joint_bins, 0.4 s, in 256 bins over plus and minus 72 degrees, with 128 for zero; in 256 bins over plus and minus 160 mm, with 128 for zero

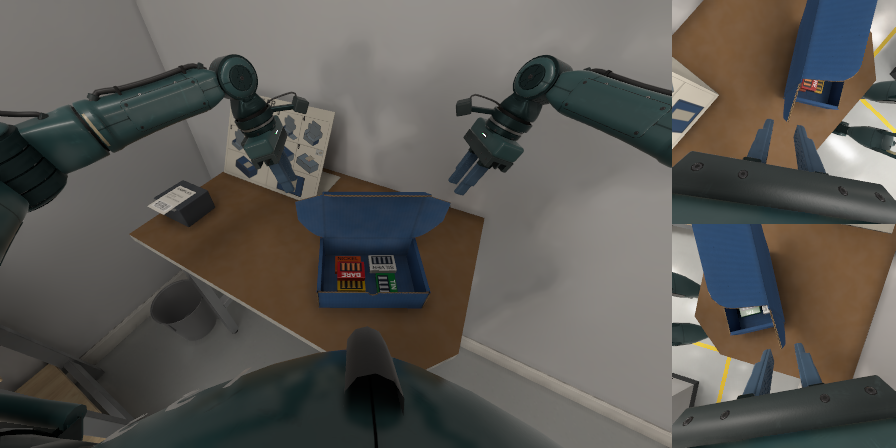R joints 93 36 -91 65 109 -86 -67, 575 -208 248, -4 31 -95, 100 9 -2, 30. L joints 89 38 -83 80 101 -84 -42, 543 155 250, 1 -31 -95, -99 -10 2, 30. Torso joints 494. Base. Camera 110 8 574, 70 7 -71, 10 -99 0

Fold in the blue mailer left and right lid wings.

126 129 128 132 127 132 129 70 127 128 125 130 127 132 129 69 129 128 128 128
